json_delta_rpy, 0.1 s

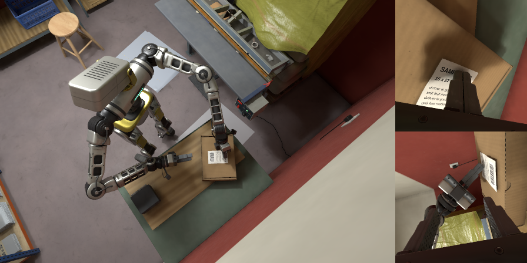R 447 -115 998, 76 64 -10, -8 -5 -100, 65. L 613 3 919, 41 -34 -84, 65 -54 54, 0. Base. Camera 616 -339 2233, -15 29 -95, 88 47 0

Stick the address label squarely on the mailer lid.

{"left": {"grip": 0.04}}
